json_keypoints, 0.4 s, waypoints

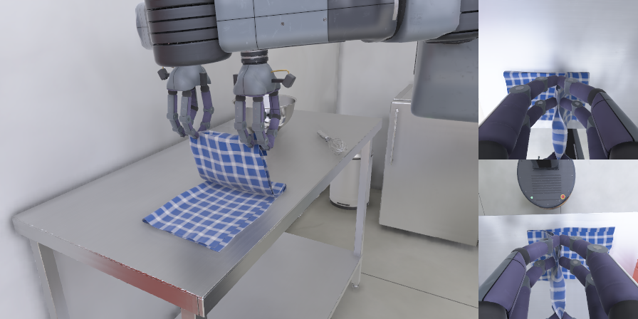R 438 112 173, -6 0 -100, 0 100 0, 0, tips 22 -3 176, 22 8 178, -22 9 175, -22 -12 175. L 643 114 172, 5 0 -100, 0 -100 0, 0, tips 22 5 176, 22 -7 177, -22 -9 174, -22 12 174. Camera 16 858 453, 51 -78 -35, -85 -53 -4
{"right": {"points": [444.6, 111.6, 292.7, 438.1, 101.6, 172.9, 438.0, 121.6, 172.9], "thumb": [22.1, -3.5, 176.3], "index": [22.1, 8.5, 177.6], "middle": [-22.1, 8.7, 175.1], "ring": [-22.1, -11.8, 174.8]}, "left": {"points": [637.2, 114.5, 292.1, 643.2, 104.4, 172.2, 643.2, 124.4, 172.2], "thumb": [22.1, 4.9, 176.5], "index": [22.1, -7.2, 177.4], "middle": [-22.1, -9.5, 174.4], "ring": [-22.1, 11.7, 174.0]}}

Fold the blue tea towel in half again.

{"right": {"points": [443.2, 150.2, 262.4, 437.0, 139.9, 142.6, 437.1, 159.9, 142.5], "thumb": [22.1, 27.3, 156.6], "index": [22.1, -37.3, 146.0], "middle": [-22.1, -31.1, 149.3], "ring": [-22.1, 27.1, 150.9]}, "left": {"points": [637.1, 156.6, 260.7, 643.4, 146.5, 140.9, 643.4, 166.5, 140.9], "thumb": [22.1, -26.2, 157.1], "index": [22.1, 38.6, 145.7], "middle": [-22.1, 28.2, 150.8], "ring": [-22.1, -25.7, 151.4]}}
